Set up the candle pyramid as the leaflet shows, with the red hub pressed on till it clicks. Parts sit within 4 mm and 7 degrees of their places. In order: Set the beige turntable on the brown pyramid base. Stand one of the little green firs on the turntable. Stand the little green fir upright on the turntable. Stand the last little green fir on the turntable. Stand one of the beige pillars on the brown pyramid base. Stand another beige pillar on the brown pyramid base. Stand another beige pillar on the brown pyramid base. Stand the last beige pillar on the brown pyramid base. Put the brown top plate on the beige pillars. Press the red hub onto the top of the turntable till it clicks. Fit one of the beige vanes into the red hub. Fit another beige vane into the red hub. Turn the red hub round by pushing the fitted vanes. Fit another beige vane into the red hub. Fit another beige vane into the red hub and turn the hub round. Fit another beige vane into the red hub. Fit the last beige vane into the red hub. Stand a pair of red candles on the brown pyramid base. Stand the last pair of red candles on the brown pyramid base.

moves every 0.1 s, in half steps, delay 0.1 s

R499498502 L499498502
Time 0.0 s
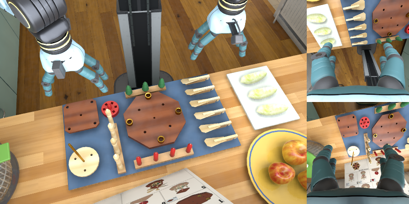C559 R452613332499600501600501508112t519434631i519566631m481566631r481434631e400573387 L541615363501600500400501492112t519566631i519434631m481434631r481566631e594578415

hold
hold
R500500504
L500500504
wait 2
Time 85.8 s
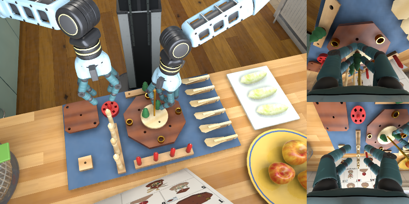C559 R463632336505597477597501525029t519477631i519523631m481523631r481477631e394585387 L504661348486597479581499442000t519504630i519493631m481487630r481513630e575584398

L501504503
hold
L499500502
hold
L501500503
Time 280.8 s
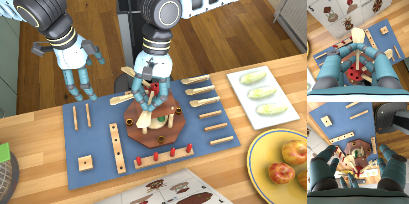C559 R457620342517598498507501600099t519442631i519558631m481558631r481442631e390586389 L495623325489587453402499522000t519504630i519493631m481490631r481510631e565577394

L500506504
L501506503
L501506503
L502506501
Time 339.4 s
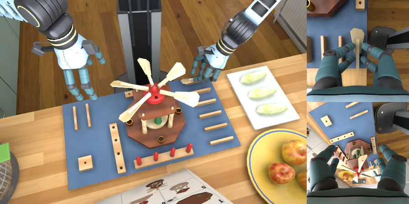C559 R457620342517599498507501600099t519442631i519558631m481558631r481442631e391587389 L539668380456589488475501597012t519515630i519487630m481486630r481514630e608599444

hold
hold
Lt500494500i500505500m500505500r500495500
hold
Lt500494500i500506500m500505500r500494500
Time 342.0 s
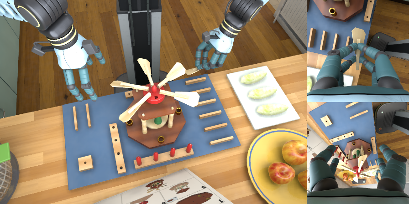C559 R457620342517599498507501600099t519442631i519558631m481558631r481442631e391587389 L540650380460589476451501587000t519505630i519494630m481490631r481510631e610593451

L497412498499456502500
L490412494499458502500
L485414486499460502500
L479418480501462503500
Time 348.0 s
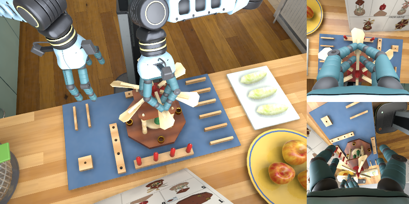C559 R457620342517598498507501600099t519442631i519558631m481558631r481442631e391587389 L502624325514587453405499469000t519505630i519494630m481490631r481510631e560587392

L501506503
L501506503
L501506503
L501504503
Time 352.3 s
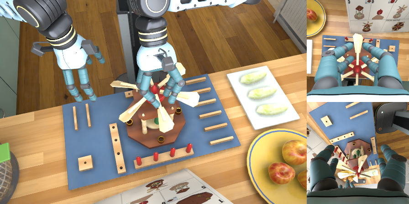C559 R457620342517598498507501600107t519438631i519561631m481561631r481439631e391587389 L503616325514587453405499469020t519518631i519482631m481482631r481518631e559584392

hold
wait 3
R501500498t500501500i500498500m500498500r500501500 L503498502502496501500
R500500493499500497500t500505500i500495500m500495500r500505500 L506498501505494503500t500501500i500499500m500499500r500501500
R498502485499502494500 L511496497507488507500
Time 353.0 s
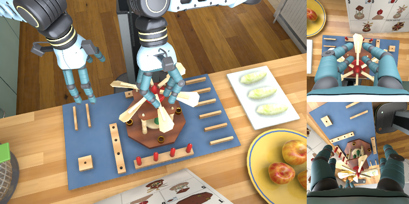C559 R457620342517598498507501600112t519434631i519566631m481566631r481434631e391587389 L503616325514587453405499469020t519518631i519482631m481482631r481518631e559584392

R497502475500504493500t500506500i500490500m500490500r500510500 L518496495511484509500i500498500m500498500r500502500
R497504463499504490500t500506500i500495500m500495500r500504500 L523494493515478510500t500501500i500499500
R498506451497504489500t500511500i500491500m500491500r500509500 L530494490519472512500t500502500i500498500m500498500r500502500
R495508447497506486500t500507500i500496500m500496500r500504500 L532494490522470514500
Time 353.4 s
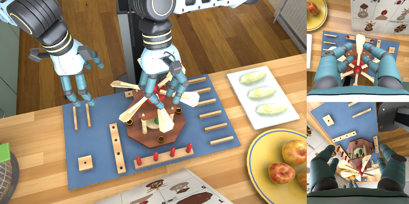C559 R456621337521598498508500600100t519441631i519557631m481557631r481442631e391587388 L505616324514591460408496460022t519519631i519481631m481481631r481519631e558583392

R495510447497506486500t500506501i500490501m500490501r500510501 L537494490521468516500t500502500i500498500m500498500r500502500
R495510447497506486500t500505500i500497500m500497500r500503500 L537496490521468516500
R496510443497506486500t500512500i500489499m500489499r500511499 L537496490521468516500t500502500i500498500m500498500r500502500
R496508443495506485500i500491499m500491499r500509499 L537496490522468514500
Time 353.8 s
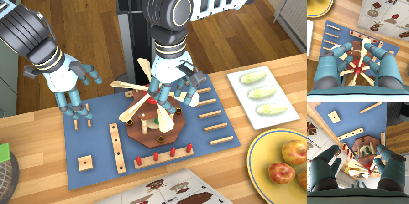C559 R456622327529596496511500599084t519450631i519550632m481550632r481450632e394589387 L511615322512596475418495443026t519521631i519479631m481479631r481521631e555582391

R496510443495506485500t500512500i500490499m500490499r500510499 L537496490522466514500t500502500i500498500m500498500r500502500
R497512444495506485500t500512500i500488500m500488500r500512500 L535496489521468516500
R501514449498506485500t500512500i500488500m500488500r500512500 L534500491520468517500m500498500
R509518456496506483500t500511500i500488500m500488500r500512500 L536504492517468518500i500499500r500501500
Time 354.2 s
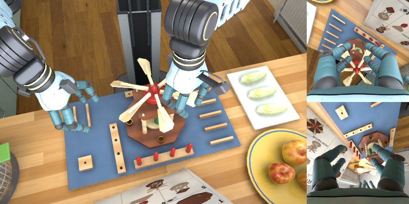C559 R455624316537593494515500599060t519464631i519540631m481540631r481460631e398590385 L517615320506599491432497427030t519523631i519477631m481477631r481523631e550581390

R516524463496506483500t500505500i500488500m500488500r500512500 L536512492515468521500
R523530472495504482500t500505500i500495500m500495500r500505500 L536520492511468524500
R527538479495504482500i500495500m500495500r500505500 L533526492510470525500
R532540482495504482500t500505499i500495499m500494499r500506499 L530532493507470526500
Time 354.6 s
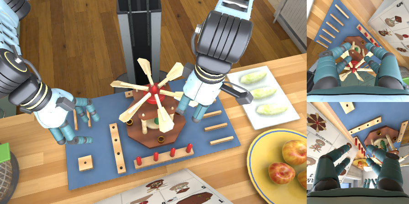C559 R458628309546588492517500598037t519474631i519527631m481527631r481473631e403593383 L523617318493600501448497415031t519524631i519476631m481476631r481524631e545580390

R534542484495506482500t500511496i500483495m500483495r500517495 L528534494506470528500
R534544484496506481500t500503499i500495499m500495499r500505499 L528534496505470529500e532524499
R533544485496504481500t500497501i500502501m500502501r500498501 L530536498505468529500
R533544485496504481500 L532536499505468529500
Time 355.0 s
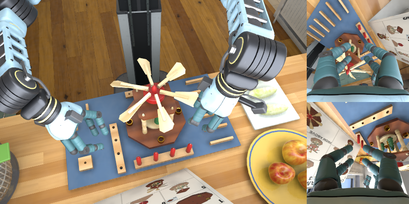C559 R464636305556582488520500598018t519482629i519517629m481517629r481483629e406598383 L527622315476597503465494407031t519524631i519476631m481476631r481524631e545581390

R534544484495504482500 L533536500505468529500
R533544485495506482500 L532534499505470529500
R531542489496506483500 L529534499505470529500
R531538496495506485500 L527536498505470529500
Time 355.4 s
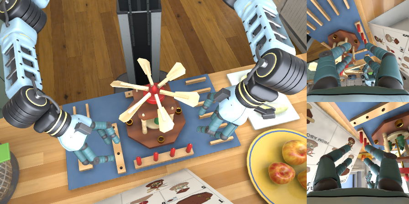C559 R470644301564575485522500597031t519476631i519524631m481523631r481477631e410602383 L532628313459591500484493401031t519524631i519476631m481476631r481524631e554588390

R531538500496506488500 L527536498505470529500
R532536506496508491500 L524536499505470529500
R531534510498510492500 L522538499506470528500
R529534514497510493500 L513540501504474524500
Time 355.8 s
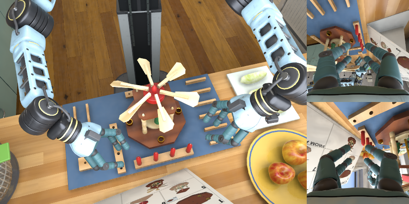C559 R476651300569570481526500597032t519476631i519524631m481524631r481476631e413607383 L537635312444583495504496400031t519524631i519476631m481476631r481524631e560593392

R526532514497510493500 L505540503502478523500
R524530515498508496500 L493542507500482519500
R521528516499508497500 L485542509499484516500
R516526512499506497500 L478544512500488512500
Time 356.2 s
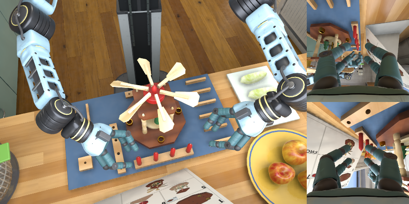C559 R481657301570567476531500595032t519476631i519524631m481524631r481476631e411612385 L538642311434574488518500402031t519524631i519476631m481476631r481524631e566602395

R510526511 L474544512498490511500
R505526508 L472544511496490510500
R503526507 L470544510496490510500
R501522506 L476544508497492508500
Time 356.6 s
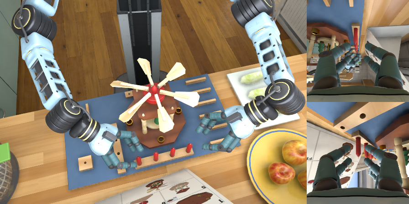C559 R483662303571566474534500594032t519476631i519524631m481524631r481476631e411615386 L534650312430570483525501403031t519524631i519476631m481476631r481524631e570611399

R502516504 L480544506499494506500
R501512503 L482540505499494506500
L485534505
R500502504 L490528505
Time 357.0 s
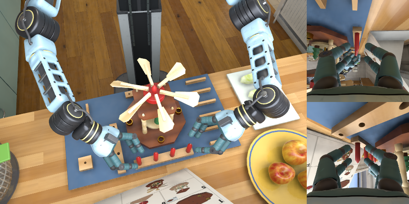C559 R484665303571566475534500594032t519476631i519524631m481524631r481476631e413616386 L530658312428566479529501404031t519524631i519476631m481476631r481524631e570616402

L493524503
L495520504
L498516503
L498512503
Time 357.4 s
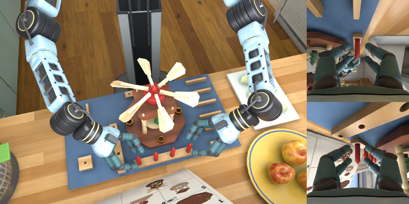C559 R484666303571566474534500594032t519476631i519524631m481524631r481476631e413617386 L529663312428566478530501405031t519524631i519476631m481476631r481524631e569618402

L498508503
hold
hold
L500498504
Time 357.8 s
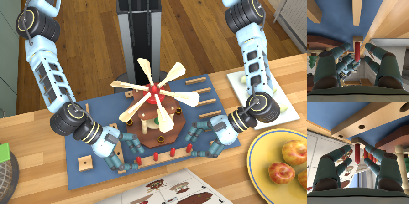C559 R484666303571566474534500594032t519476631i519524631m481524631r481476631e413617386 L529665312428566478530501405031t519524631i519476631m481476631r481524631e568619401

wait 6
L497496505
hold
hold
hold
Rt500501500i500498500m500498500r500502500 L500500504t500499500i500502500m500501500r500499500
R498500503i500499500m500499500r500501500 L500502504t500497500i500503500m500503500r500497500
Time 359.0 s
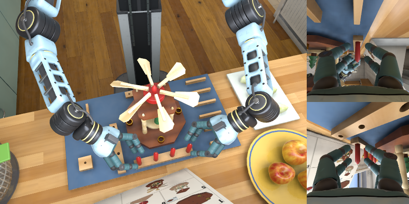C559 R484666303571566474534500594032t519476631i519524631m481524631r481476631e413617386 L528665312428566478530501405031t519524631i519476631m481476631r481524631e568619402

R498504503t500504499i500494499m500494499r500506499 L499504506t500496499i500506499m500505499r500494499
R498506503t500504500i500496500m500497500r500503500 L499504506t500497500i500503500m500504500r500496500
Rt500503499i500495499m500495499r500505499 L499504506t500497499i500505499m500504499r500495499
R499504502t500501500i500499500m500499500r500501500 Lt500499500i500501500m500501500r500499500
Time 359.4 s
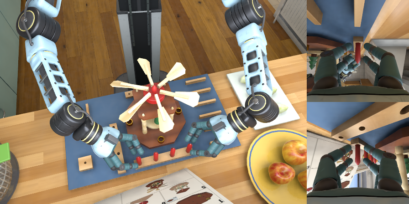C559 R484667303571566474534500594025t519479631i519520631m481520631r481480631e413617386 L528666312428566478530501405024t519520631i519480631m481479630r481520631e568619402

Rt500502500i500496499m500495499r500505499 Lt500497499i500505499m500504499r500496499
Rt500500501i500501501m500501501r500499501 Lt500500501i500499501m500500501r500501501
hold
Rt500504501i500497501m500497501r500503501 Lt500497501i500504501m500503501r500497501
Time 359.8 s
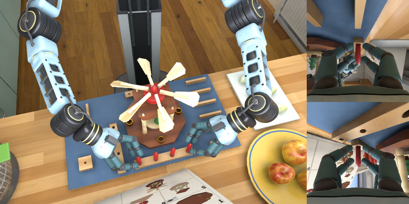C559 R484668303571566474534500594022t519481631i519519631m481518631r481482631e414617386 L528666313428566478530501405020t519519631i519482631m481481631r481518631e568619402

Rt500505500i500495500m500495500r500505500 Lt500495500i500505500r500495500
Rt500506500r500506500 Lt500494500i500506500m500505500r500494500
Rt500506500i500494500m500494500r500506500 Lt500494500i500506500m500505500r500494500
Rt500506500i500495500m500495500r500505500 Lt500495500i500506500m500505500r500495500
Rt500506500i500495500m500499500r500501500 Lt500494500i500506500m500501500r500499500
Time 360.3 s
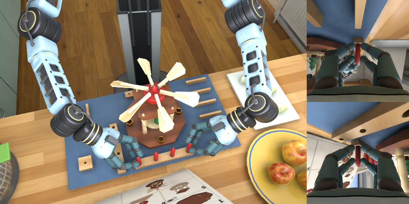C559 R484667303571566474534500594011t519487631i519514631m481514631r481486632e414617386 L528666313428566478530501405009t519513631i519487631m481485631r481514631e568619402

R500498504t500506500i500495500m500500499r500500499 Lt500494500i500506500
Rt500506500i500495500 Lt500495500i500505500m500500499
Ri500495500 Lt500498499i500504498m500506498r500493498
Rt500502498i500497498m500495498r500506498 Lt500496497i500508495m500511496r500488495
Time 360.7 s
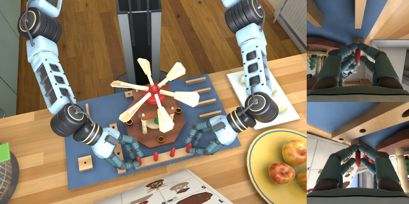C559 R484667303571566474534500594000t519494632i519508631m481514631r481486632e414617386 L528666313428566478530501405000t519507632i519493632m481485632r481514632e568619402

Rt500505497i500492496m500490497r500511497 Lt500495496i500510494m500513495r500486494
Rt500506496i500490494m500487495r500513495 Lr500487495
Rm500488496
Lt500495498
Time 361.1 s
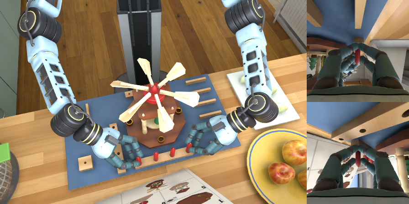C559 R484667303571566474534500594000t519495631i519507631m481513631r481488631e414617386 L528666313428566478530501405000t519507630i519495630m481486631r481512631e568619402

Ri500491496
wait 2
R500496504
R500494504 L500494504
R500490504 L500490504
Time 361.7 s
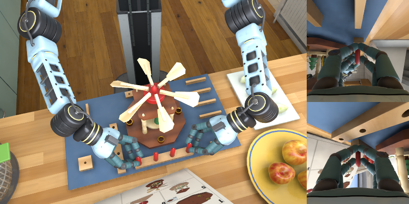C559 R484667303571566474534500594000t519495630i519507630m481513631r481488631e414617386 L528666313428566478530501405000t519507630i519495630m481487631r481512631e568619402

R498486503 L497484505
R498482503 L497480505
R498478503 L497476505
R494476506 L500476507
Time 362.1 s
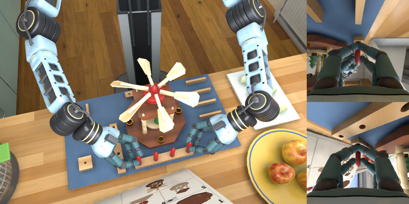C559 R484666303571566474534500594000t519495630i519507630m481513631r481488631e413616386 L528664313428566478530501405000t519507630i519495630m481487631r481512631e569619402

R489476510500498500500 L501474510
R483476513 L503474514500502500500
R478478517500496500500 L503474518502502501500
R470480521500494500500 L502478523502504501500
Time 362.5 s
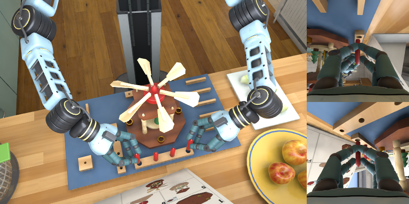C559 R482662304571566475533500594000t519495630i519507630m481513631r481488631e410615387 L529660314428566478530501405000t519507630i519495630m481487631r481512631e571619403

R463482524498492499500 L504480528
R461484528 L503484533503504499500
R461486532500494500500 L504486535
R462488538 L502490539
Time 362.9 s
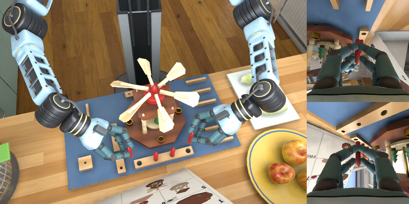C559 R477659307571566477530501595000t519495630i519507630m481513631r481488631e403615389 L529657318428566480528502404000t519507630i519495630m481487631r481512631e576619406

R462488545500498500500 L499492539
R464490550500502500500 L499494539
R465492556500504500500 L499496539e527502524
R468496558500504500500 L499496539500502500500
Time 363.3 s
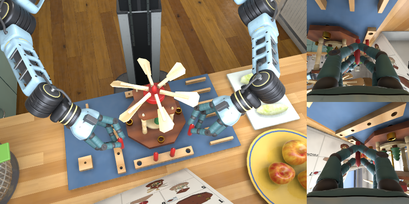C559 R470657314571566477530501595000t519495630i519507630m481513631r481488631e392615393 L529655324428566480528502404000t519507630i519495630m481487631r481512631e581621411

R469496561500504500500 L498496541
R471496562501504498500 L497496538
R471496562501504498500 L497496538
R473496561501504498500 L496496533501502503500
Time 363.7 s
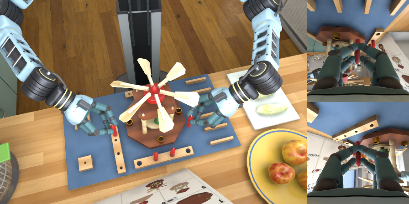C559 R464656324570566474533502594000t519495630i519507630m481513631r481488631e381614401 L529655331428567481528502404000t519507630i519495630m481487631r481512631e587621417

R478496562500506500500 L494498532
R488496561500508500500 L491498525500504500500
R498498560502508501500 L491500522
R509500560503510499500 L490500520500502500500
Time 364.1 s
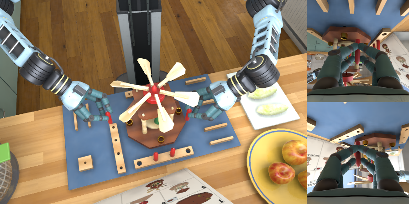C559 R460656334569566471537502593000t519495630i519507630m481513631r481488631e373612409 L528655336427566481527502404000t519507630i519495630m481487631r481512631e589622420

R518502558501512498500 L488500519
R526502561500514500500 L487500520
R530500561500514500500 L487502520
R533498561500514500500 L489502521500502500500
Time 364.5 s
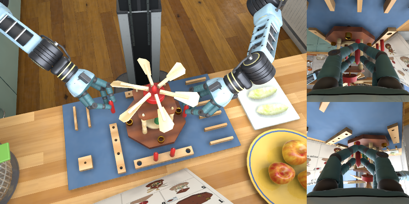C559 R463656344567566467544501590000t519495630i519507630m481513631r481488631e368610414 L526655339427566482526502403000t519507630i519495630m481487631r481512631e591622422

R534498559500514500500 L490500520
R536500556500514500500 L488500519
R537498549501514498500 L488502519
R540498542501512498500 L489502517
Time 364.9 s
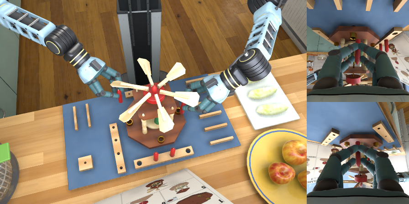C559 R468656354563567461552502586000t519495630i519507630m481513631r481488631e368611416 L524655342427566482525502403000t519507630i519495630m481487631r481512631e592622424

R541498535500512500500 L492500516500502500500
R545498526500510500500 L494498510
R547502520500510500500 L496498507
R548502514500510500500
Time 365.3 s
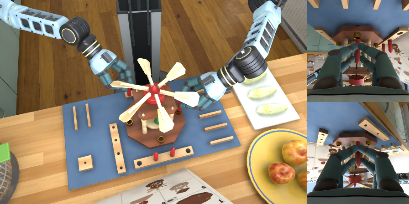C559 R476656360561566456558501582000t519495630i519507630m481513631r481488631e371616414 L523655344427566483525502403000t519507630i519495630m481487631r481512631e592622425

R546504513500510500500 L498500503
R544502509500508500500
R538502507500506500500e535524477
R533500504
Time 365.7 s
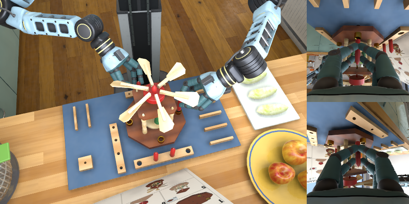C559 R484657362558567453562501578000t519495630i519507630m481513631r481488631e378623411 L522656345427566483525502403000t519507630i519495630m481487631r481512631e592622425

R528500501498504499500
R520500498
R514500497
R508500498500500500500
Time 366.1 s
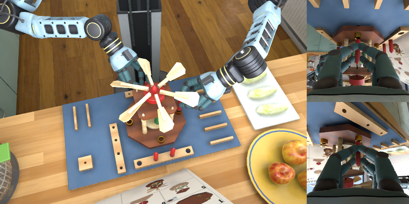C559 R489657362557566451564501577000t519495630i519507630m481513631r481488631e383626408 L522656345427566483525502403000t519507630i519495630m481487631r481512631e592623425

hold
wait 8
R501498503
hold
hold
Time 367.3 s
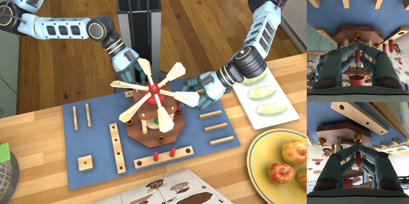C559 R490657361557566451564501577000t519495630i519507630m481513631r481488631e384627407 L522656345427566483525502403000t519507630i519495630m481487631r481512631e592623425

hold
R499500502
hold
hold
R498500499
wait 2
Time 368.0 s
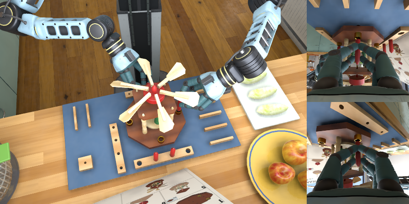C559 R491657361557566451564501577000t519495630i519507630m481513631r481488631e384627407 L522656345427566483525502403000t519507630i519495630m481487631r481512631e592623425

R499500502
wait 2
L499500502
hold
R501500503
R501502503 L497502501
hold
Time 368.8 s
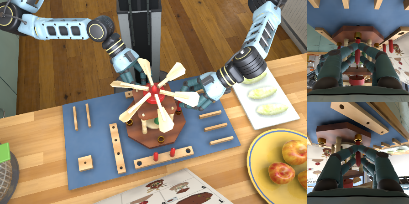C559 R491657361557566451564501577000t519495630i519507630m481513631r481488631e384627407 L522656345427566483525502403000t519507630i519495630m481487631r481512631e592623425

R499504502 L497504501
R499504502 L498504503
R499504502 L498504503
R499504502 L500504504
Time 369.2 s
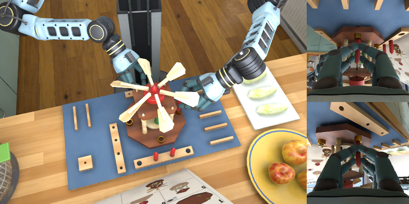C559 R491658361557566451564501577000t519495630i519507630m481513631r481488631e385628407 L522657345427566483524502403000t519507630i519495630m481487631r481512631e592623425

R498506503 L501506503
R498508503 L501508503
R498508503 L499508502
R498508503 L499508502
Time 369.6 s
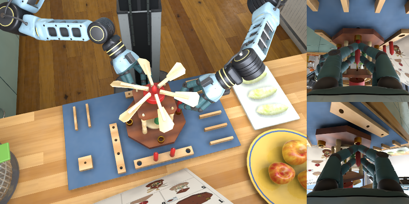C559 R491659361557566451564501577000t519495630i519507630m481513631r481488631e385628408 L522658345427566483524502403000t519507630i519495630m481487631r481512631e592623425

R499508502 L499506502
R499506502 L499506502
R499506502 L499506502
R499506502 L499506502
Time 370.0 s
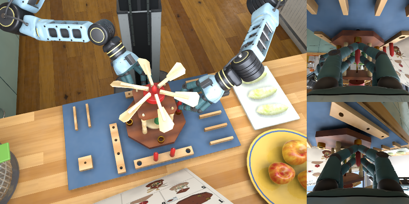C559 R491661361557566451564501577000t519495630i519507630m481513631r481488631e385628408 L522659345427566483525502403000t519507630i519495630m481487631r481512631e592624425

R499506502 L499504502
R501504503 L499504502
R499504502 L499504502
R499498502 L499498502
